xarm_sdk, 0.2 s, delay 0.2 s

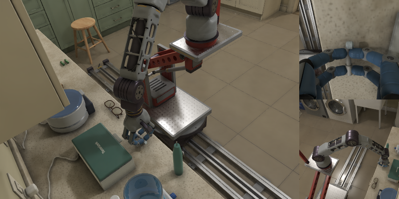R 491 -589 20, 0 0 -100, 0 -100 0, 2, tips 18 -10 129, 18 7 130, -18 11 130, -18 -11 130. Camera 1024 -853 750, -63 39 -67, 61 78 -12
arm.set_servo_cartesian([491.0, -588.8, 19.7, -179.8, -0.2, 0.0])
arm.set_gripper_position(11)
arm.move_thumb(18.4, -10.2, 129.5)
arm.move_index(18.4, 7.5, 129.6)
arm.move_middle(-18.4, 11.3, 129.9)
arm.move_ring(-18.4, -11.3, 129.9)

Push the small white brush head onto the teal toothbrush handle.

arm.set_servo_cartesian([490.9, -588.7, 41.2, -179.7, -0.2, 0.0])
arm.set_gripper_position(0)
arm.move_thumb(18.4, -4.6, 125.7)
arm.move_index(18.4, -2.5, 123.4)
arm.move_middle(-18.4, 0.5, 124.3)
arm.move_ring(-18.4, 0.0, 123.8)
